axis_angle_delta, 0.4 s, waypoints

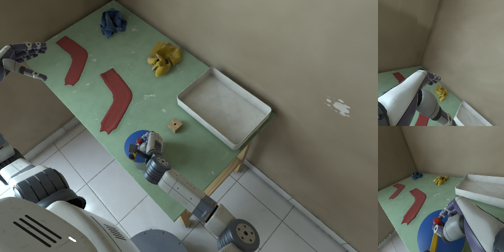R 371 304 157, -25 68 -69, 94 34 0, 5, tips 20 31 124, 16 58 125, 7 45 63, -10 43 56, -22 42 51. L 283 548 505, 77 -42 -48, -52 -84 -10, 96, tips 15 12 123, 21 -106 124, 4 -106 125, -13 -107 122, -28 -104 102. Camera 237 -156 1064, 30 36 -88, 71 -71 -5

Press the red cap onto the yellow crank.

right position: 0.0 0.1 0.3; rotation: -0.96 0.24 -0.17 0.8; gripper: 0.0; thumb: -0.1 2.8 -1.1; index: 0.5 -2.7 -1.3; middle: 0.0 0.0 0.0; ring: 0.0 -0.1 0.0; little: 0.0 0.0 0.0
left position: 0.1 0.1 -0.1; rotation: -0.69 0.73 -0.01 0.1
